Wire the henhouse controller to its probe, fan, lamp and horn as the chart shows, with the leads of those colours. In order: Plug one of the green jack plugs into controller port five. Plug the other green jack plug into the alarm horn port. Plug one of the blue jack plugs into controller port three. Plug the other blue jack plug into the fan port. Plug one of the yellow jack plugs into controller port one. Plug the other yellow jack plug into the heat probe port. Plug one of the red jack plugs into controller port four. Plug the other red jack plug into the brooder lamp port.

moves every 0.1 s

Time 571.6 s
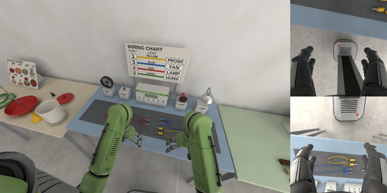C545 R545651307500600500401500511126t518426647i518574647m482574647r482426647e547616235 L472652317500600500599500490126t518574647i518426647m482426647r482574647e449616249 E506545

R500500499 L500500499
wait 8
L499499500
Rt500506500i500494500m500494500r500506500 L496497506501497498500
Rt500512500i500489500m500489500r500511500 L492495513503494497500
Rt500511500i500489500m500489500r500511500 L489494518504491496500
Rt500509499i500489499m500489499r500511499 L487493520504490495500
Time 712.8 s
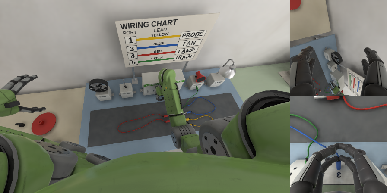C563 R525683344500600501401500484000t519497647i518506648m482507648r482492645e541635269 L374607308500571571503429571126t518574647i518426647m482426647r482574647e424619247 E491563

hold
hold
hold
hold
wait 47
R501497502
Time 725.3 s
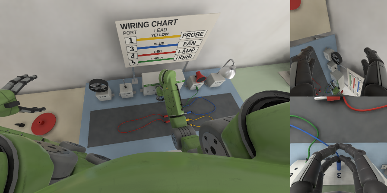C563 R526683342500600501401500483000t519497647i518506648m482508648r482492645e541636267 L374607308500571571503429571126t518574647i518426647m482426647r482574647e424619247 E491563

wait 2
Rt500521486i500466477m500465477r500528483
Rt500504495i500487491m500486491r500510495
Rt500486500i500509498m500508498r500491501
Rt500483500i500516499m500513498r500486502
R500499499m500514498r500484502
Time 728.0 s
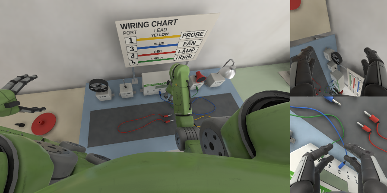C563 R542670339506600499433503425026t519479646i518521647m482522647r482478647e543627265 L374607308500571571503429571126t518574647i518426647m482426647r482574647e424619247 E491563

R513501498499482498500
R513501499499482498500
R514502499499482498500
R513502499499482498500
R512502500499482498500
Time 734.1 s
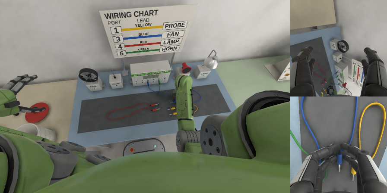C563 R558690341514599503530499404006t519489646i518512647m482518647r482488647e544630262 L374607308500571571503429571126t518574647i518426647m482426647r482574647e424619247 E491563

hold
Rt500501499i500497499m500495498r500503499
Rt500505498i500492497m500490496r500508497
Rt500507497i500489495m500486495r500511495
Rt500507497i500489495m500486495r500511495
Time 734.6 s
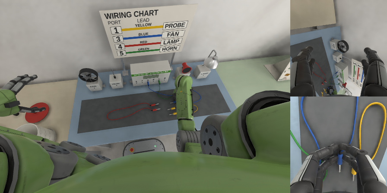C563 R558690341514599503529499404000t519493645i518506645m482517646r482491646e544630262 L374607308500571571503429571126t518574647i518426647m482426647r482574647e424619247 E491563

Rt500505498r500511495
Ri500493497r500510496
Ri500494497m500487496r500509496
Rt500504498m500488496
R500500500t500496502i500506503m500494501r500497502
Rm500492501
R500499500i500505502r500497502
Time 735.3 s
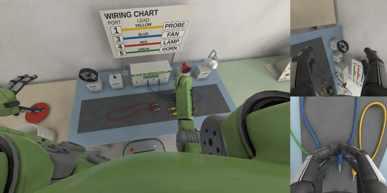C563 R558690341514599504529499404002t519491646i518509646m482516648r482489647e544630262 L374607308500571571503429571126t518574647i518426647m482426647r482574647e424619247 E491563

Rm500490499
Rr500499500
Rm500491498r500500499
Rm500492497r500501499
Rm500492497r500503499
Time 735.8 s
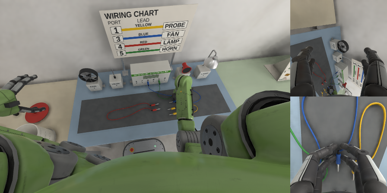C563 R558689341514599504529499404005t519489647i518511647m482511648r482485648e544630262 L374607308500571571503429571126t518574647i518426647m482426647r482574647e424619247 E491563

Rm500493497r500504499
Rm500493497r500505498
hold
R501499499m500493497r500506498
R501496499
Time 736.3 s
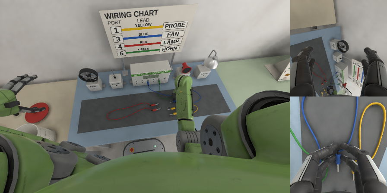C563 R558689341515599504529499404005t519489647i518511647m482511647r482485648e544630261 L374607308500571571503429571126t518574647i518426647m482426647r482574647e424619247 E491563

R501491500m500494497r500507498
R500486500m500494496r500508497
R498482500r500509497
R496480501500501500500r500510497
R493478503500505500500
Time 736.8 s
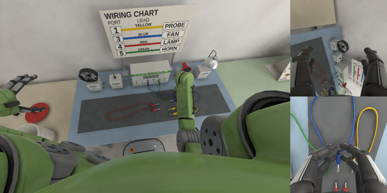C563 R557681341515599504528500404005t519489647i518511647m482512646r482486647e544628262 L374607308500571571503429571126t518574647i518426647m482426647r482574647e424619247 E491563

R490478504500509501500r500510497
R485481505500513501500r500510496
R483484506500515501500r500510496
R481488507499515501500m500492498r500510496
R481491507499513501500r500510496
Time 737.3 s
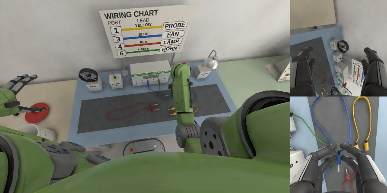C563 R549673344514599501507500400005t519489647i518511647m482512646r482488647e543625268 L374607308500571571503429571126t518574647i518426647m482426647r482574647e424619247 E491563

R483494506500509501500
R486496505500505501500m500490497r500510496
R492499502r500510496
R497499500500501500500
Rm500489496r500511496
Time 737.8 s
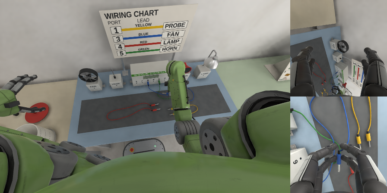C563 R543672346514599499497499400005t519489647i518511647m482513647r482488647e542624271 L374607308500571571503429571126t518574647i518426647m482426647r482574647e424619247 E491563

hold
hold
Rm500488495
R502500499r500511495
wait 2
Rm500487494
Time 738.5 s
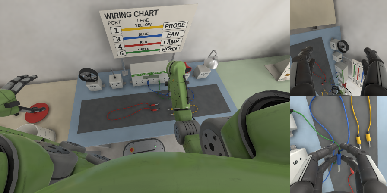C563 R543672346514599499497499400005t519489647i518511647m482513647r482488647e542624271 L374607308500571571503429571126t518574647i518426647m482426647r482574647e424619247 E491563

hold
Rr500512495
Rm500487494
hold
B500501500
Rr500513495 B501502500
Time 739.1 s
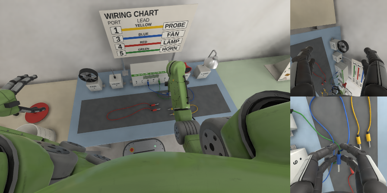C563 R543672346514599499497499400005t519489647i518511647m482512647r482488647e542624271 L374607308500571571503429571126t518574647i518426647m482426647r482574647e424619247 E491563

Rm500486494 B502503500
R500500500 B502505500
B502506500
B503506499
Rr500514495 B503507499
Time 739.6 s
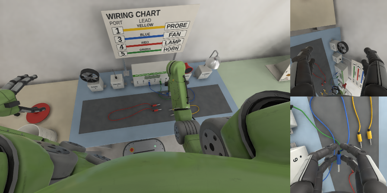C563 R543672346514599499497499400005t519489647i518511647m482512647r482488647e542624272 L374607308500571571503429571126t518574647i518426647m482426647r482574647e424619247 E491563

B503508500
Rm500485494 B504509500
Rr500514494 B504509499
Rm500485493 B504509499
B504509500
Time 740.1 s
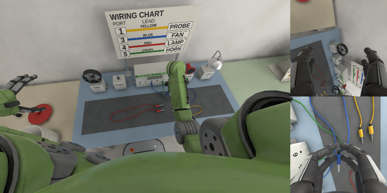C563 R543672346514599499497499400005t519489647i518511647m482512647r482488647e542624271 L374607308500571571503429571126t518574647i518426647m482426647r482574647e424619247 E491563

Rr500515494 B504509500
B504509500
Rm500484493 B504509500
Rr500515493 B504508499
B504508499
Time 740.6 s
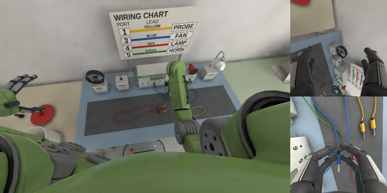C563 R543672346514599499497499400005t519489647i518511647m482512647r482488647e542624271 L374607308500571571503429571126t518574647i518426647m482426647r482574647e424619247 E491563

B503507500
B503506500
B502505500
Rr500516493 B502504500
Rm500483493 B501503500
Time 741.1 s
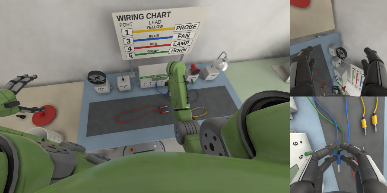C563 R543672346514599499497499400005t519489647i518511647m482512647r482488647e543624271 L374607308500571571503429571126t518574647i518426647m482426647r482574647e424619247 E491563

B501502500
Rm500483492
B500501500
B500502499
B501503499
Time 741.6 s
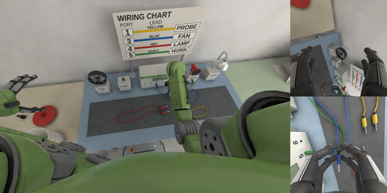C563 R543672346514599499497499400005t519489647i518511647m482512647r482488647e542624271 L374607308500571571503429571126t518574647i518426647m482426647r482574647e424619247 E491563

B502504500
Rr500517492 B503505500
Rm500482492 B503506500
B503507500
B503508500
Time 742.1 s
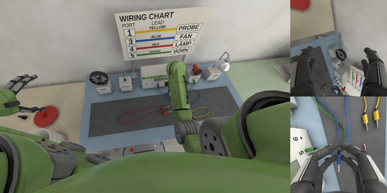C563 R543672346514599499497499400005t519489647i518511647m482512647r482488647e542624271 L374607308500571571503429571126t518574647i518426647m482426647r482574647e424619247 E491563

B504508499
B504508499
B504509500
Rm500482491 B504509500
B504509499
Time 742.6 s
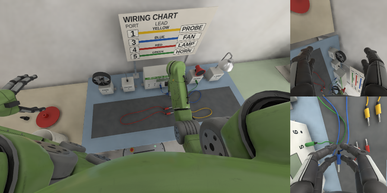C563 R543672346514599499497499400005t519489647i518511647m482512647r482488647e542624271 L374607308500571571503429571126t518574647i518426647m482426647r482574647e424619247 E491563

Rm500481491r500518492 B504509499
B504509500
B504509500
B503508500
B503507500
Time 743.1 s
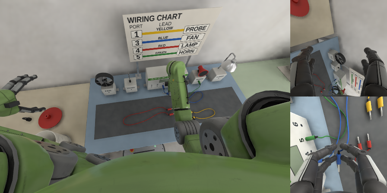C563 R543672346514599499497499400005t519489647i518511647m482512647r482488647e543624271 L374607308500571571503429571126t518574647i518426647m482426647r482574647e424619247 E491563

B503506500
B502505499
Rm500481491r500518491 B502504499
hold
Rr500519491 B501501500
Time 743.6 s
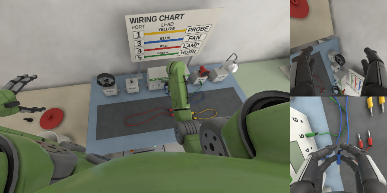C563 R543672346514599499497499400005t519489647i518511647m482512647r482488647e543624271 L374607308500571571503429571126t518574647i518426647m482426647r482574647e424619247 E491563

hold
hold
Rm500480491
hold
hold
R492500498
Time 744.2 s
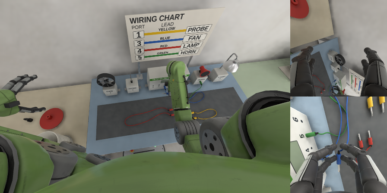C563 R543672346514599499497499400005t519489647i518511647m482512647r482488647e542624271 L374607308500571571503429571126t518574647i518426647m482426647r482574647e424619247 E491563

R483500497
R477499496m500480490
R475499495
R472499495
R470499495r500520491
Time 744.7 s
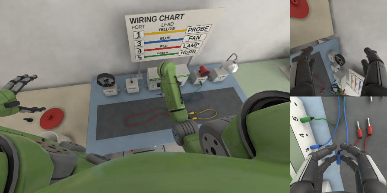C563 R530672344514599499497499400005t519489647i518511647m482512647r482488647e540624271 L374607308500571571503429571126t518574647i518426647m482426647r482574647e424619247 E491563

R467498496
R465498496m500479490
R463499495
R462500493
R461500493
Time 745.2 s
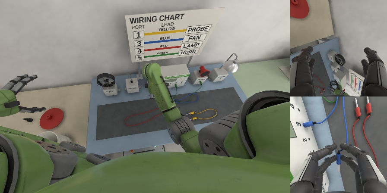C563 R511672342514599499497499400005t519489647i518511647m482511647r482488647e536624274 L374607308500571571503429571126t518574647i518426647m482426647r482574647e424619247 E491563

R460499493
R459500494500503501500
R458500494500507501500
R456500492500512501500
R456500491500515501500r500521491
